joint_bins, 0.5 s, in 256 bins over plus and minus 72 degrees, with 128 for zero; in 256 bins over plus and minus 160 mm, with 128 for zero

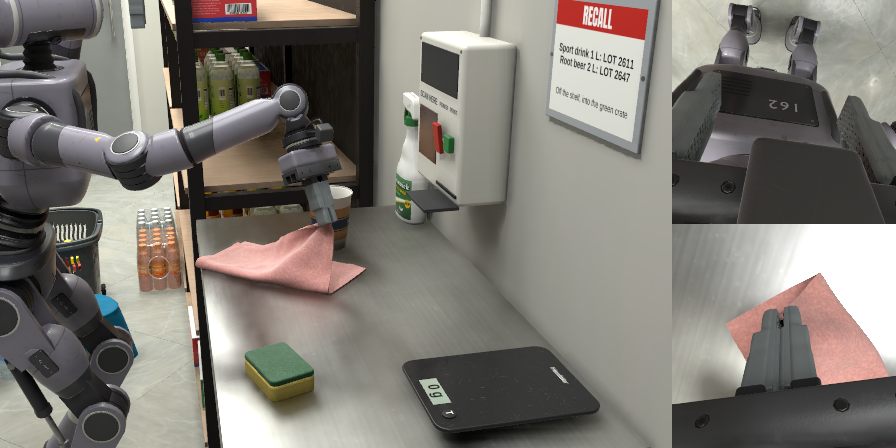R joints 83 46 -54 50 -139 95 54, 586 -565 121, 22 -41 -89, -87 -48 1, 3. L joints 163 -6 -114 57 -14 110 -120, 279 -23 415, 0 0 -100, 0 -100 0, 94. Torso joints 348. Camera 347 -1802 562, 19 92 -34, 98 -21 -1

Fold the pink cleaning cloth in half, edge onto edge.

120 115 125 108 130 98 108 1 128 128 128 128 128 128 128 255 128
